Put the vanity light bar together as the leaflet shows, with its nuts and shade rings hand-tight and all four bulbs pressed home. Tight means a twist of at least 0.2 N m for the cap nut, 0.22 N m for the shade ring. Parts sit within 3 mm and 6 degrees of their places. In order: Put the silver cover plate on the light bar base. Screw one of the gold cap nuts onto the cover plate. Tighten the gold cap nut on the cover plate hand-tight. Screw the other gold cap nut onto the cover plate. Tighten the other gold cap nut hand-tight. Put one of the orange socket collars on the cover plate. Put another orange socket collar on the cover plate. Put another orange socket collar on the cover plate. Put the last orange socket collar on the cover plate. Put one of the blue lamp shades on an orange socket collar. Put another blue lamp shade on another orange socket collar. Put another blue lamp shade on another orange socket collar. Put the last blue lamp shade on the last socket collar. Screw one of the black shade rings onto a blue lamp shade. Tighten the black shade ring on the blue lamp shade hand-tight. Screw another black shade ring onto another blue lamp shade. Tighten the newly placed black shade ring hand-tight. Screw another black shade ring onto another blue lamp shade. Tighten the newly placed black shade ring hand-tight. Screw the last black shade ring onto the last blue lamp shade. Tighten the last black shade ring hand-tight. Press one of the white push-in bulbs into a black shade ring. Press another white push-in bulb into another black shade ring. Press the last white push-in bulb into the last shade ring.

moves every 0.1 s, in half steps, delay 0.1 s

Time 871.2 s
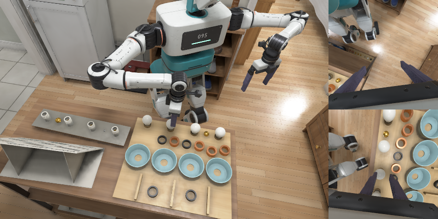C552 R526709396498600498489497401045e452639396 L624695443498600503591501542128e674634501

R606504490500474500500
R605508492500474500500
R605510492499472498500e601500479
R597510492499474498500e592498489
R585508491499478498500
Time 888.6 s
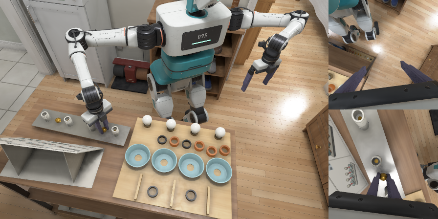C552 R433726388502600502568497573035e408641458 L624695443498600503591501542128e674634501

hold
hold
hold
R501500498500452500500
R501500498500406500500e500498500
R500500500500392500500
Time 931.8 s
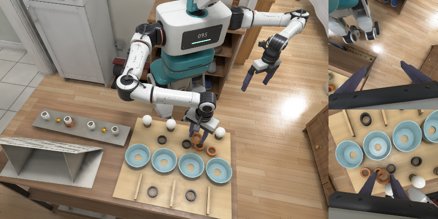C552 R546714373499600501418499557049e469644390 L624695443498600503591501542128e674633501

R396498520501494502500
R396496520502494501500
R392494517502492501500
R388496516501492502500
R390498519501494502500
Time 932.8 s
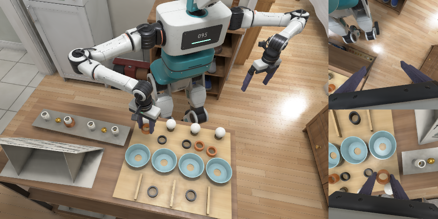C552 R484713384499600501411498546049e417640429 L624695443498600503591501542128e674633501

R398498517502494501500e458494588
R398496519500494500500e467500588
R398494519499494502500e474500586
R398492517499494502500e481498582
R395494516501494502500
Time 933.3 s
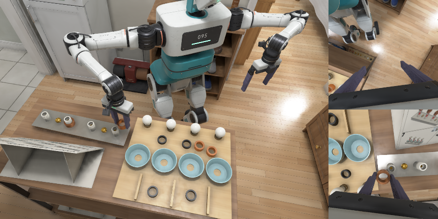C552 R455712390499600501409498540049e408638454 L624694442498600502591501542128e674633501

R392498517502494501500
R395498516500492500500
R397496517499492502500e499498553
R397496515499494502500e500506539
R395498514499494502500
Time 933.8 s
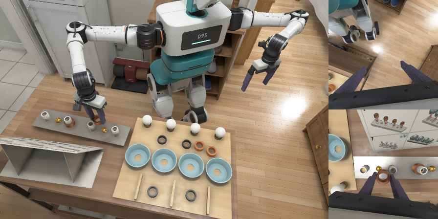C552 R429711394499600502406498535049e408637467 L624695443498600503591501542128e674633501

R393498516499494502500
R395498516499494502500
R397498517499494502500e501504513
R396498518499492502500
R396500520499492502500
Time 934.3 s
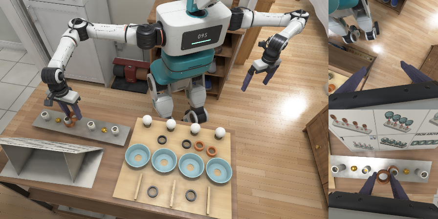C552 R400710399499600501404498529049e408638473 L624695443498600503591501542128e674633501

R396500520499494502500
R397502517501494502500e498504475
R399504513501494502500e499508465
R412508512499494502500
R431512511
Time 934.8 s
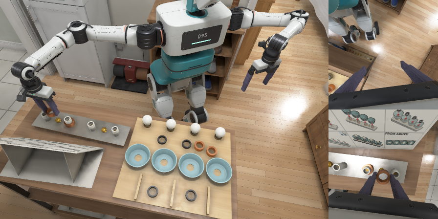C552 R368711405499600502403499523049e408639466 L624694442498600503591501542128e674633501

R459514506499498504500
R484516500
R496510499
hold
hold
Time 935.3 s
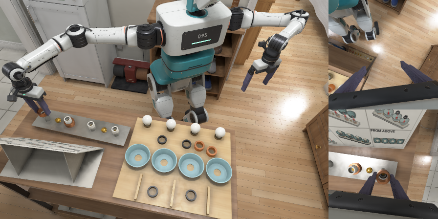C552 R361714406498600501402498521049e408639463 L624695443498600503591501542128e674633501

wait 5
R501502498
R501506498
R502508499
R502510499
R501510498
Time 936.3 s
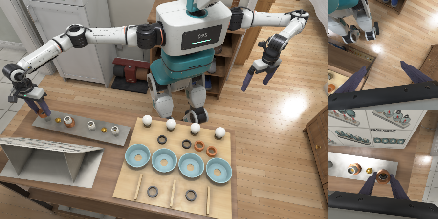C552 R361715406498600501402498521049e408639463 L624695443498600503591501542128e674633501

R499510498
R498510499
R500508500
hold
hold
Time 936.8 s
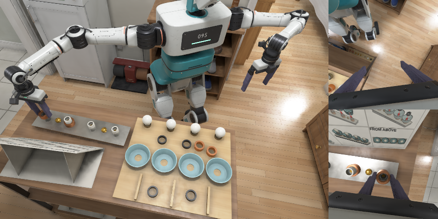C552 R361718406498600501402498521049e408640462 L624695443498600503591501542128e674633501

R500500500
hold
R500508500
R500520500
R500532500
R500542500
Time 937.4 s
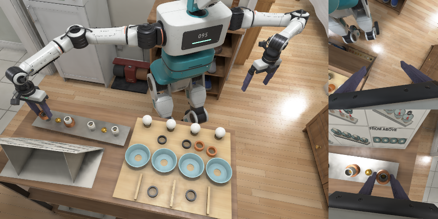C552 R361720406497600501402497521049e408640462 L624695443498600502591501542128e674633501

R501526498500500500500
R502512499
R502508499
hold
hold
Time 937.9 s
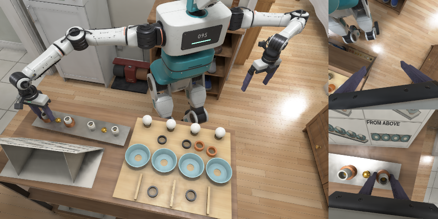C552 R361726406497600501402497521049e408641461 L624694443498600503591501542128e674633501

R501502498500500500514
R501500498500500500513
hold
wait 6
R499500502
hold
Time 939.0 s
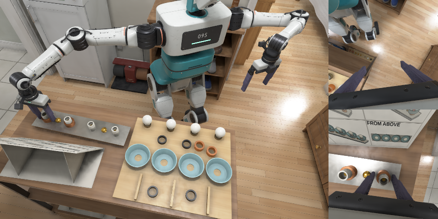C552 R361726406497600501402497521062e408641461 L624695443498600503591501542128e674633501

hold
hold
R500474500e498500501
R502444501e497494510
R506420500500498500500
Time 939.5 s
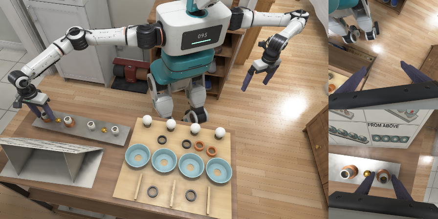C552 R361720406497600501402497521062e408641462 L624694442498600503591501542128e674633501

R513406499
R530410495500496500500
R552428491501494498500
R574460486502492499500e502496525
R591488484502490499500e501506527
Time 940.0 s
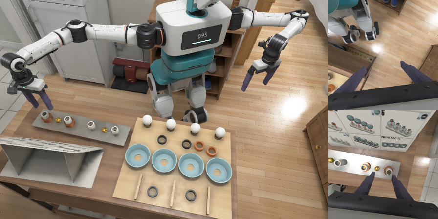C552 R372700404497600501401497517062e408636469 L624695443498600503591501542128e674633501

R602502483501488498500e501506527
R606506482501486498500e501504519
R608508483501486498500
R608508483501488498500
R605508484501488498500
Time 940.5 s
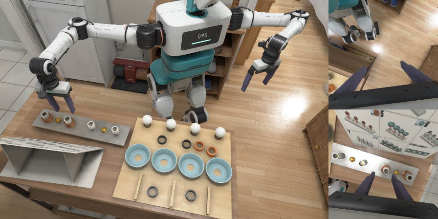C552 R400701399496600501400496505062e408636473 L624695443498600503591501542128e674633501

R606508482501486498500e498506483
R604508480501486496500
R604506480501486496500
R606506482501488498500
R606506482499488498500
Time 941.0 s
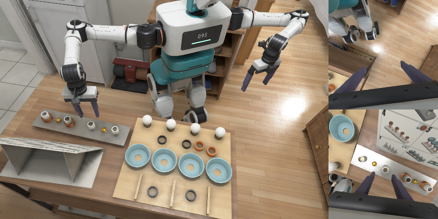C552 R426702395497600501400497493062e408636468 L624695443498600503591501542128e674633501

R606504482499486498500e501510449
R606504482501486498500
R606504480501488498500
R606506482501488498500
R605506484500486500500
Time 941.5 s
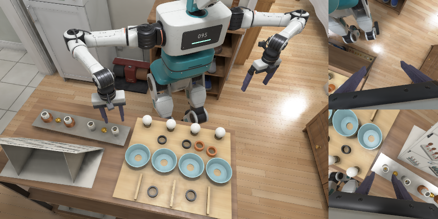C552 R459704389497600500402497480062e410638447 L624695443498600503591501542128e674633501

R605506484500486500500
R605504484501488498500
R604504482501488498500
R604504482499486498500
R605502484499486498500
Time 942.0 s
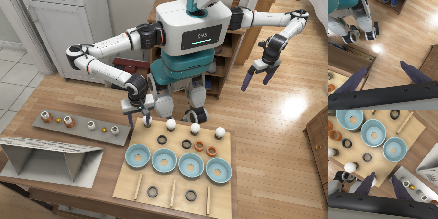C552 R488705385497600500406497467062e422640421 L624695443498600503591501542128e674633501

R603504483501488498500
R602506481500488500500e576504423
R602506481498488499500e578500431
R604506482499488498500
R605508484501486498500
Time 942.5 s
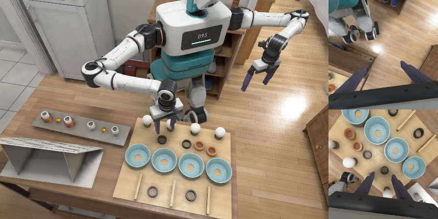C552 R517706380497600500410497456062e444642400 L624695443498600503591501542128e674633501

R603510483500486500500
R604512482498488499500
R604514482499488498500
R595514483499488498500
R583514484499490498500
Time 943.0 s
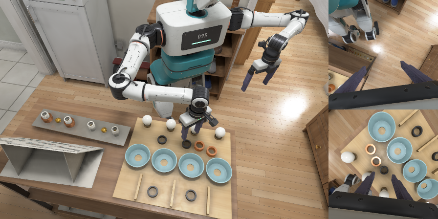C552 R545710376497600500416497446062e471644389 L624695443498600503591501542128e674633501

R556514490499492498500
R531514493
R511510497498498499500
R502504499
hold
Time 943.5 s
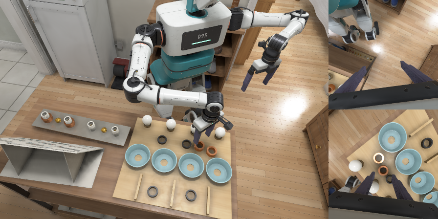C552 R554713374497600499419497442062e479645388 L624695443498600503591501542128e674633501

hold
hold
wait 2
R501500498
hold
hold
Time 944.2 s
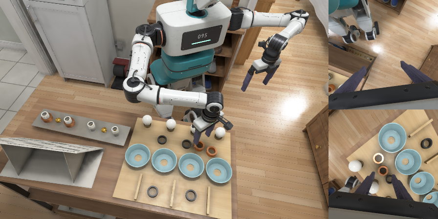C552 R554713374497600499418497442062e479645388 L624695443498600503591501542128e674633501

hold
R502520501
R502540499
R502560499
R503566497
R501558498
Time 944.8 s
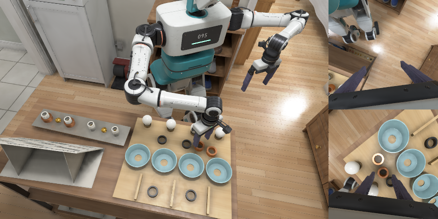C552 R554723374497600499418497442062e480651389 L624695443498600503591501542128e674633501

R499544502
R499526502
R500514500500500500460
R500506500500500500460
R502504501500500500460
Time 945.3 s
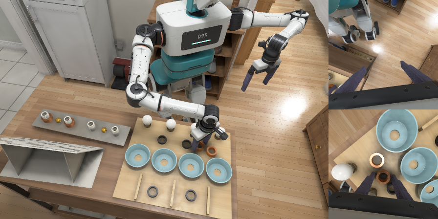C552 R554732374497600499418497442062e480654389 L624695443498600503591501542128e674633501

R500502500500500500460
R500502500500500500490
R500502500500500500490
R500502500500500500490
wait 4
R496476501
R485452500500502500500
R460436504500508500500
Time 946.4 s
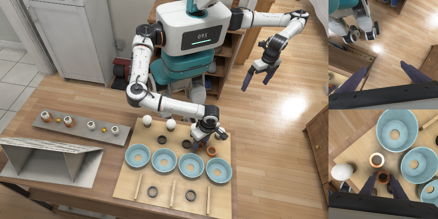C552 R553728374497600499418497442048e478652389 L624695442498600503591501542128e674633501

R433434510500512500500
R414446513500514500500e416468513
R405462515502516501500
R399472515502518501500
R395478516502520501500
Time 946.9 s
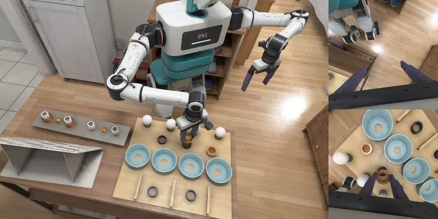C552 R533714377498600499412497453048e455645394 L624695443498600503591501542128e674633501

R395484516502520501500
R395488516501518502500
R395492516501518502500
R397492517502518501500
R397494517502518501500
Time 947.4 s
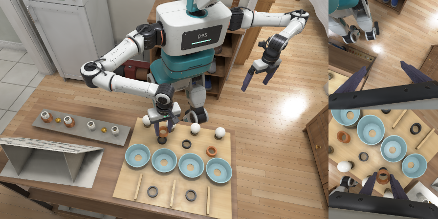C552 R504710381498600500405498470048e430642411 L624695443498600503591501542128e674633501

R396496518501520502500
R398498519499520502500
R398500517500518500500
R395500516502518501500
R393498516501518502500
